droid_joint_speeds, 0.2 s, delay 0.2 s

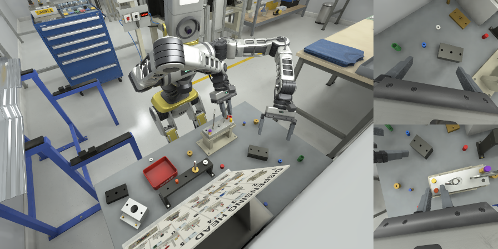R joints 130 -1 -109 120 -86 66 119, 323 45 140, 43 -1 -91, -1 -100 0, 22. L joints 94 55 -102 104 -87 46 -5, 509 158 84, 35 -46 -82, -80 -60 0, 109. Torso joints 339. Base. Camera 722 -428 714, -58 36 -73, 57 82 -5

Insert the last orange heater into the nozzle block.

[0.15, 0.65, 0.14, 0.64, 0.13, 0.02, -0.15, 0.80, 0.00, 0.00, 0.00, 0.00, 0.00, 0.00, 0.00, 0.01, -0.002, 0.000, 0.000, 0.00]
